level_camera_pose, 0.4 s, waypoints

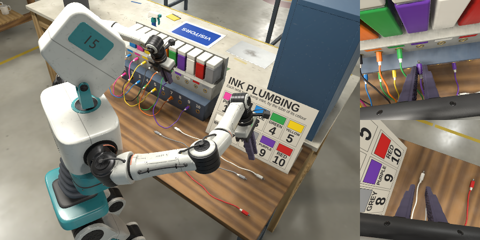R 328 954 822, 33 93 -17, -45 0 -89, 26. L -27 904 1246, 22 93 30, 79 0 -61, 13. Base. Camera 1071, 2 69 73, 100 -3 0
R582738455533593483455500411026 L493726561522593530579500439013 B500500500

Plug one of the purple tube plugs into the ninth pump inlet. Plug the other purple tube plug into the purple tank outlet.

R591749449530593478440500420031 L499728565523593530579500439000
